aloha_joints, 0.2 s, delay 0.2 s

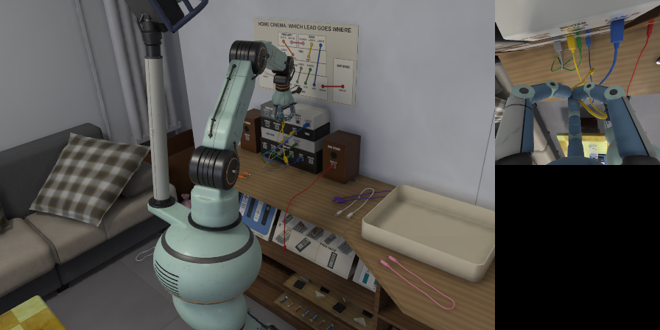R joints -21 33 74 1 59 150, 561 232 267, 9 11 -99, -64 -76 -14, 5, tips 0 -19 133, 5 -3 134, -5 -3 134. Torso joints 277. Base. Camera -715 -866 923, 61 65 -45, 70 -71 -7
[-0.365, 0.574, 1.293, 0.023, 1.029, 2.617, 0.03, 0.000, -0.019, 0.133, 0.005, -0.003, 0.134, -0.005, -0.003, 0.134, 0.277, 0.000, 0.000, 0.000]

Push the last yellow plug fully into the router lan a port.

[-0.370, 0.568, 1.254, 0.021, 1.073, 2.623, 0.06, 0.000, -0.019, 0.133, -0.008, -0.004, 0.125, 0.008, -0.005, 0.125, 0.277, 0.000, 0.000, 0.000]
